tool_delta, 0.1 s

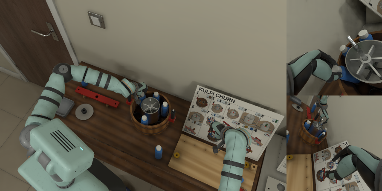R 272 1062 416, 0 100 0, -27 0 96, 20, tips 13 16 105, 13 62 105, 6 37 62. L -49 1193 703, 1 100 0, -63 1 -78, 17, tips 13 -25 105, 17 -55 105, 3 -55 105. Base. Camera 1352, -3 86 50, 100 4 0

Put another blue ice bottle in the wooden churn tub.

R500500500500500500501t500500500i500500500m499500500 L500501505500500500485t500483494i500512496m501506498 B500500500
